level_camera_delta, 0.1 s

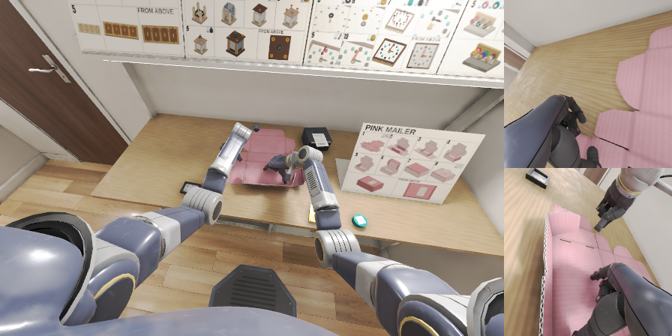R 109 679 457, 0 100 0, -78 0 62, 72, tips 16 -13 123, 16 107 123, 6 43 74, -10 40 66, -21 39 59. L -88 666 557, 9 99 -11, 65 -14 -75, 25, tips 16 -18 108, 17 -73 108, 6 -44 74, -10 -41 66, -21 -39 60. Base. Camera 1472, 0 81 59, 100 0 0

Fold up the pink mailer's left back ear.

R500507498500500500485t500505502i500502499m500501499r500500500l500500499 L500503501501500500499t500499499i500501500m500500500r500500500l500500500
